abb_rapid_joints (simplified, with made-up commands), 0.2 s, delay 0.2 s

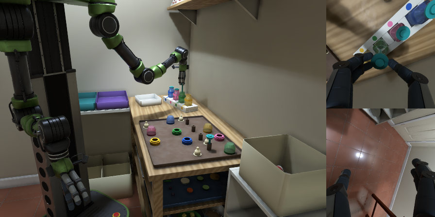R joints 14 -12 117 0 -103 0, 471 -319 856, 66 -17 -73, 71 -18 68, 126, tips 0 -75 146, 12 74 147, -12 74 147. L joints 73 34 83 -19 -82 -152, 230 830 996, 0 -1 -100, -25 97 -1, 30, tips 0 24 145, 12 -24 146, -12 -24 146. Torso joints 644. Base. Camera 994 -642 1350, -51 80 -32, 84 54 0
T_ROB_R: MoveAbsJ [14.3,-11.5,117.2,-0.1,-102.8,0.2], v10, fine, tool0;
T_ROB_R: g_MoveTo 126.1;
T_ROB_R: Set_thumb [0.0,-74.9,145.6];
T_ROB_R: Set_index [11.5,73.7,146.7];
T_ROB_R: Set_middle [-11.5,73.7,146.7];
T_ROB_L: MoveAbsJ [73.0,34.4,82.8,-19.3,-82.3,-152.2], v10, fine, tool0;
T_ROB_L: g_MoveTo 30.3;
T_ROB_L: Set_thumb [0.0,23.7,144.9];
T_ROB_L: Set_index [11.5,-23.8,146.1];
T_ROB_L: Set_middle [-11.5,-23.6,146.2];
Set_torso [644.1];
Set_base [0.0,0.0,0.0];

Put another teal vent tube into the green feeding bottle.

T_ROB_R: Set_index [11.5,73.6,146.8];
T_ROB_R: Set_middle [-11.5,73.6,146.8];
T_ROB_L: MoveAbsJ [73.0,33.7,81.7,-19.4,-80.7,-151.6], v40, fine, tool0;
T_ROB_L: g_MoveTo 15.3;
T_ROB_L: Set_thumb [0.0,15.8,142.9];
T_ROB_L: Set_index [11.5,-17.3,144.4];
T_ROB_L: Set_middle [-11.5,-16.7,144.4];
Set_base [0.0,-0.1,0.0];
